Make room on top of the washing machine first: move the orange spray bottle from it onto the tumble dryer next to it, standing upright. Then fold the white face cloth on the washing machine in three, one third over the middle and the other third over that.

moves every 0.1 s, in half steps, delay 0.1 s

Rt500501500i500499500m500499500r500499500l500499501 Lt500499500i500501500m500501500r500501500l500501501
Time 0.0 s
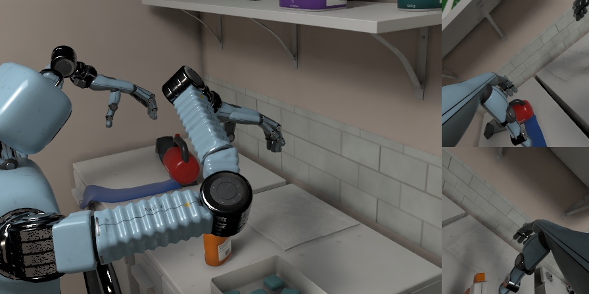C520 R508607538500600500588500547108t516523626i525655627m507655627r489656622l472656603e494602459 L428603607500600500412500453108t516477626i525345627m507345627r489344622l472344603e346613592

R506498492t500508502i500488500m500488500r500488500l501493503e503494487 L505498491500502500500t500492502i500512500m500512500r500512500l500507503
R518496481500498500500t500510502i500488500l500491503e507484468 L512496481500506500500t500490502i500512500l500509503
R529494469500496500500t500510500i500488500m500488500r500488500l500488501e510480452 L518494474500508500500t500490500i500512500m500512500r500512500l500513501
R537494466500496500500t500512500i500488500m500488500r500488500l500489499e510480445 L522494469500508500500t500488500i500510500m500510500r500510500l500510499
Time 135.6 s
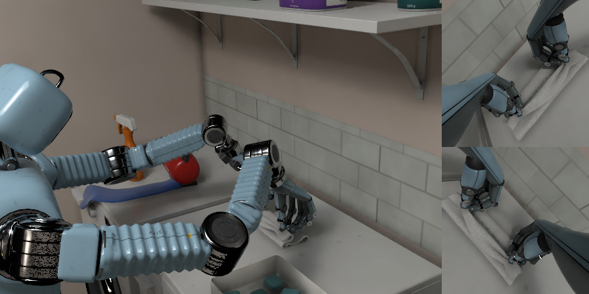C520 R531663547477595480572531562000t516579626i525593627m506594628r489590623l472593606e491624463 L513663582470595492408469475000t516420626i525407627m507405627r489410622l472407606e420628580

R505500504 L504502501
R508500503 L508502503
R509502505 L508502503
R508502503 L506500502
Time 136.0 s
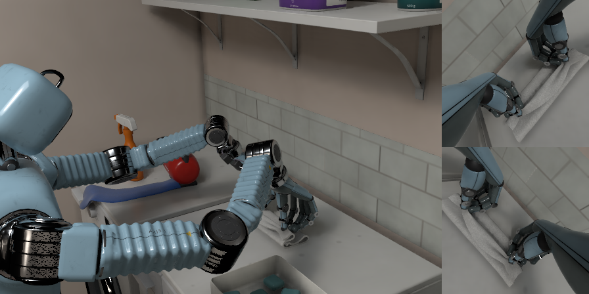C520 R533663548477595480572531562000t516579626i525593627m506594628r489590623l472593606e490624465 L514663583470595492408469475000t516420626i525407627m507405627r489410622l472407606e421627579

R505500504 L505500504
L503500502
R500500500
hold
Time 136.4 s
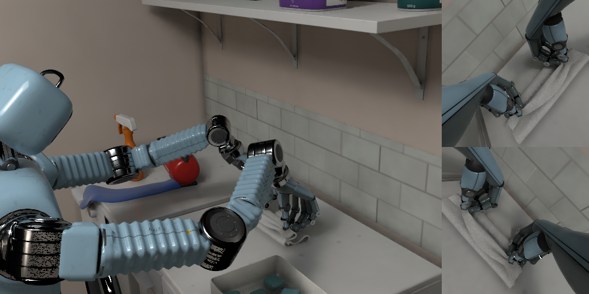C520 R533663549477595480572531562000t516579626i525593627m506594628r489590623l472593606e490623466 L515663583470595492408469475000t516420626i525407627m507405627r489410622l472407606e421627578

hold
R501500498504500495500 L500500500502500494500t501493497
R503502500507500491500t501500500i500503500m501504500r500507501l500507501 L502500501503500487500t500499500i500497500m500497500r500493501l499493501
R504502501512500484500t500488502i501517501m501515501r500520501l499517501 L505500504506500479500t500510502i501484501m500485501r500480501l499481502
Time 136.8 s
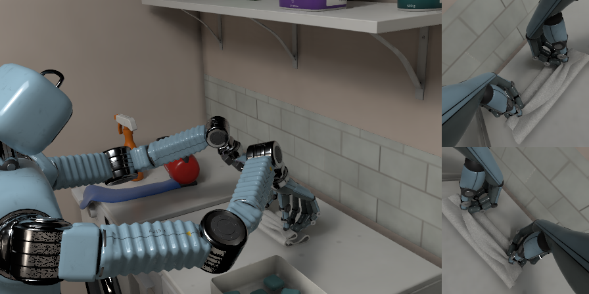C520 R534663549479596482573528563000t516579626i525593627m506594628r489590623l472593606e490624465 L515664583473596493407472474000t516420626i525407627m507405627r489410623l472407606e421628579

R509500502519500479500t500482501i501525500m500518500r500526500l500524500 L508502506508500473500t500517502i500478501m500482501r500474500l500475500
R509502502521500476500t500485501i500521500m499516500l500516500e505530455 L508502503508500471500t500518501i500479500m500484500l501481499
R506502502520500478500t500490500i499511499m500513499r500512499l501513498 L506502502507500472500t500511500i499488499m500489499r500489499l501488498
R500502503513500487500t499490500m500508499r500505499 L503502500504500482500t500507500
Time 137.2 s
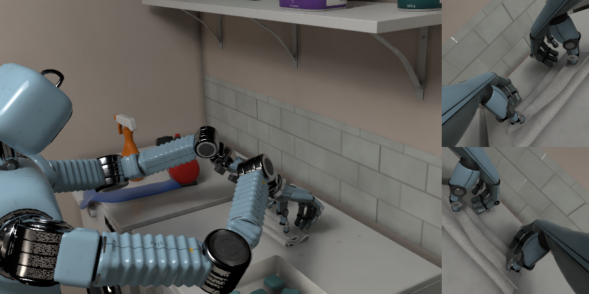C520 R537664550497600497576504565037t517563628i525618628m506615628r489618623l472618607e491632455 L518664585495600500404495473038t516438628i525382628m507384628r489382623l472380607e411636582

Rt500498500 L500502500
R500500500t500500498 Lt500505498
Rt501503497 L498500499500500500500t500498498
Rt500501499 L498498499
